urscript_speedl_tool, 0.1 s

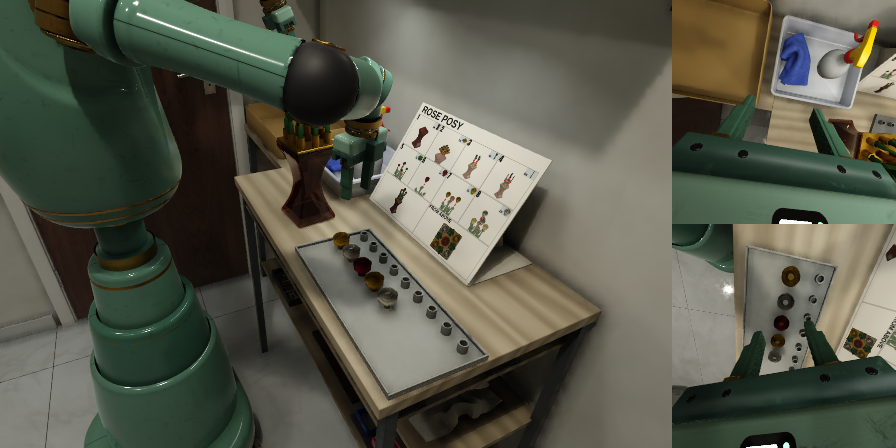R 46 399 768, -5 100 3, 66 1 75, 51. L -119 232 1295, 34 93 16, 42 0 -91, 70. Base. Camera 1393, 1 53 84, 100 -1 0

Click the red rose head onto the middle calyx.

speedl(in_tool([-0.128, -0.037, 0.187, 0.00, 0.18, 0.14]), a=5) # right
rq_move(136) # right
speedl(in_tool([0.000, 0.000, 0.000, 0.00, 0.00, 0.00]), a=5) # left
rq_move(92) # left
set_base([0.000, 0.000, 0.00])
